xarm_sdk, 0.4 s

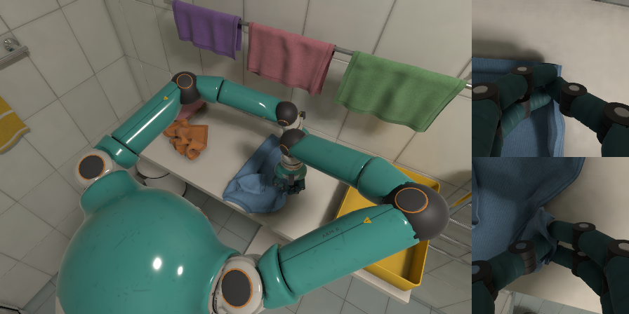R 425 -159 922, 7 -5 -100, 50 -86 8, 0, tips 0 -8 143, 12 7 145, -12 6 145. L 611 -122 907, 36 -25 -90, 6 -96 29, 0, tips 0 4 144, 12 -3 145, -12 -6 147. Base. Camera -22 -296 1667, 48 37 -79, 59 -81 -2
right.set_servo_cartesian([424.8, -159.1, 921.9, 175.7, -2.2, 30.5])
right.set_gripper_position(0)
right.move_thumb(0.0, -7.9, 143.3)
right.move_index(11.5, 6.7, 145.2)
right.move_middle(-11.5, 6.3, 144.8)
left.set_servo_cartesian([610.8, -121.5, 906.8, 162.3, -19.3, 9.4])
left.set_gripper_position(0)
left.move_thumb(0.0, 4.4, 143.9)
left.move_index(11.5, -2.8, 144.7)
left.move_middle(-11.5, -6.4, 146.7)
base.move(0.0, 0.0, 0.0)

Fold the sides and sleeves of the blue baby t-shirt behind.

right.set_servo_cartesian([425.6, -130.3, 926.1, 173.3, -4.0, 31.0])
right.move_thumb(0.0, -2.4, 141.2)
right.move_index(11.5, 1.6, 142.8)
right.move_middle(-11.5, 2.1, 143.1)
left.set_servo_cartesian([610.7, -107.7, 906.8, 157.4, -18.0, 10.7])
left.move_thumb(0.0, -2.6, 140.8)
left.move_index(11.5, 0.4, 143.4)
left.move_middle(-11.5, 2.4, 142.7)
